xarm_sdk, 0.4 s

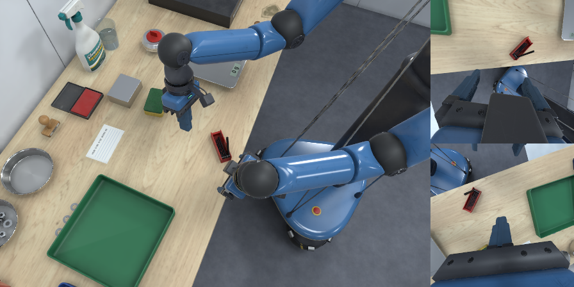R 645 -114 217, 4 28 -96, 81 55 20, 0. L 574 46 162, -3 -41 -91, -83 -50 25, 94. Camera 776 295 973, -21 -39 -90, -91 41 4
right.set_servo_cartesian([645.2, -113.9, 217.1, 168.2, -11.9, 126.5])
right.set_gripper_position(0)
left.set_servo_cartesian([574.0, 46.3, 162.0, 164.5, -18.7, -54.0])
left.set_gripper_position(850)

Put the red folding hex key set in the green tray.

right.set_servo_cartesian([651.9, -93.8, 219.4, 168.8, -14.1, 122.6])
right.set_gripper_position(2)
left.set_servo_cartesian([560.0, 17.1, 145.3, 166.0, -28.9, -67.9])
